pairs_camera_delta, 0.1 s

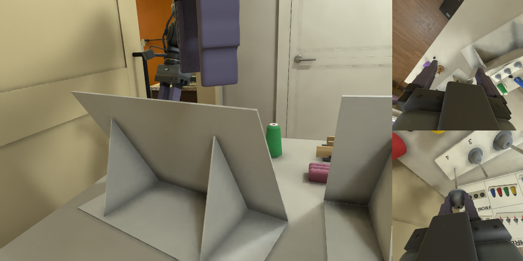R -84 -61 802, -19 98 3, 75 16 -64, 31. L 7 -63 269, 6 95 31, -21 -29 93, 94. Base. Camera 355, -6 -95 -31

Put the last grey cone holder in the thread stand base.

R: position x=+1 y=+2 z=+2 grip=-31 | base forward=+0 left=+0 turn_left=+0.0
